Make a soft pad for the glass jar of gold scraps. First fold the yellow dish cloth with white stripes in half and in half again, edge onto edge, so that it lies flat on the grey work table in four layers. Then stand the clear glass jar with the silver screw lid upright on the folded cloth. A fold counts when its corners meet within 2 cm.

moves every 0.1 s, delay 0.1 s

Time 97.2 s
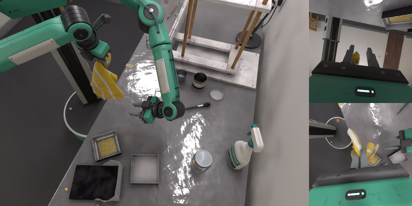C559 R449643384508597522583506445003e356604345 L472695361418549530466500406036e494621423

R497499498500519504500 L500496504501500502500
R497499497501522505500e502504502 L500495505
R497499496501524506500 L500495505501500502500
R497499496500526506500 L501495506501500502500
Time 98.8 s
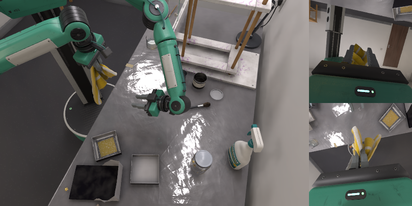C559 R447643377505599512447513416003e355606345 L475688369413537532466500406036e498620429

R497498496499527504500 L499493506501500502500
R497499496499526504500 L499494506501500502500
R497499496499526503500 L499493506501500502500e500498498
R497499496499527503500 L499493506501500502500
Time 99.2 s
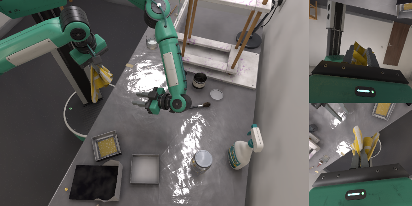C559 R446643375504599509418508443003e355606345 L475685371411533532466500406036e500620430

R496499496499527503500 L499493506500500502500
R497499497500526503500 L499494506500500502500
R497499497500526502500 L499493506501500502500
R497499497499526502500e499491497 L499493506501500503500
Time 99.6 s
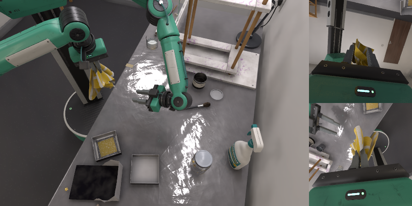C559 R446643373503600508404505474003e355607345 L475683373411531532466500406036e502619433

R496499496499526502500 L499493506
R497498496499525502500 L498493506501500502500
R497499497499522502500 L498493505501500502500
R498499497499519501500 L498495504
